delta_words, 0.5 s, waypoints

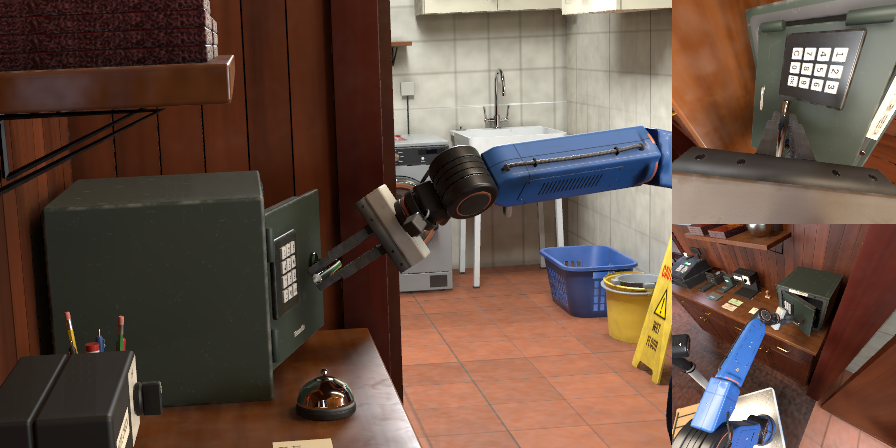R -39 364 1743, -82 54 21, -52 -84 15, 17. Camera 1410, -1 16 99, 100 4 0

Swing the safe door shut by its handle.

R left 54 up 1 away 18 tipaway 1 ccw 18 tipleft 1 close 17
